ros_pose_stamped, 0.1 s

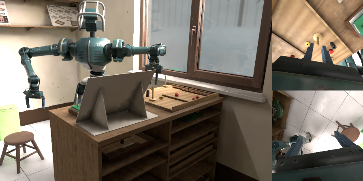R 281 -380 683, 0 0 -100, 0 -100 0, 110. L 327 498 917, 0 0 -100, -21 -98 0, 28. Base. Camera 1850 527 1244, -96 -9 -25, -10 99 2
right_pose: {position: {x: 0.2811, y: -0.3805, z: 0.6834}, orientation: {x: -1.000, y: 0.000, z: 0.000, w: 0.000}}
right_gripper: {position: 0.1100}
left_pose: {position: {x: 0.3271, y: 0.4982, z: 0.9165}, orientation: {x: -0.995, y: 0.105, z: 0.000, w: 0.001}}
left_gripper: {position: 0.0280}
base: {forward: 0.0000, left: 0.0000, turn_left: 0.000}

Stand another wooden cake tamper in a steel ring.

left_pose: {position: {x: 0.3271, y: 0.4982, z: 0.9115}, orientation: {x: -0.994, y: 0.105, z: 0.000, w: 0.000}}
base: {forward: 0.0002, left: -0.0002, turn_left: 0.000}
